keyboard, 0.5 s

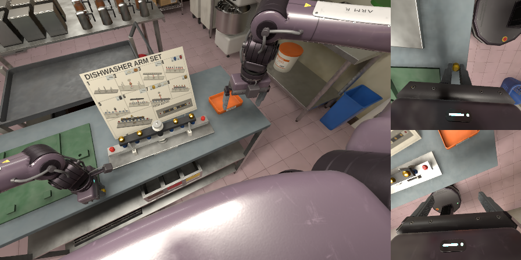R 164 454 394, 0 100 0, 99 0 14, 110. L -360 670 145, 0 100 0, 38 0 -92, 17. Base. Camera 1477, 0 85 53, 100 0 0

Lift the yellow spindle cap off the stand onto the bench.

L> a1 z19
